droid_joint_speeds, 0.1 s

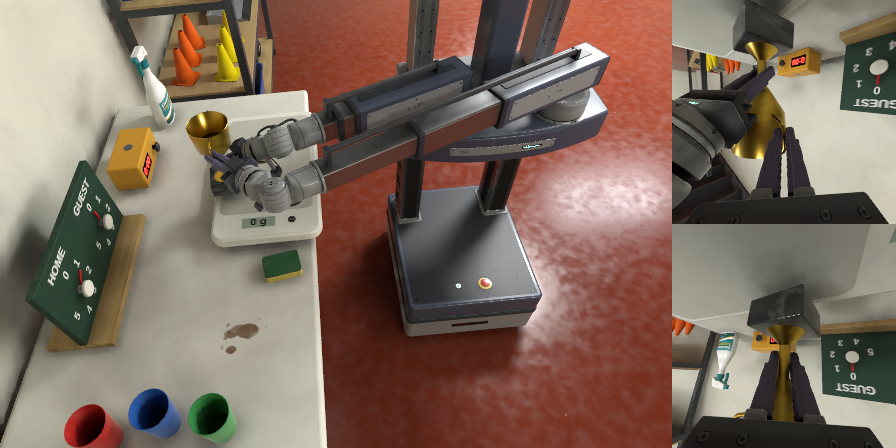R joints 69 21 21 -49 -54 63, 125 -766 159, -36 -77 -53, 91 -42 0, 15. L joints -67 207 219 82 -70 -80, 202 -752 255, -73 -67 -13, 69 -72 -13, 5. Torso joints 538. Camera 1046 -461 1017, -62 -1 -78, 7 100 -6

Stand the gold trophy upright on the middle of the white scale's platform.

[0.06, -0.023, -0.023, -0.15, -0.34, 0.32, 0.99, -0.07, 0.015, 0.014, 0.03, -0.44, -0.06, 1.00, 0.000]
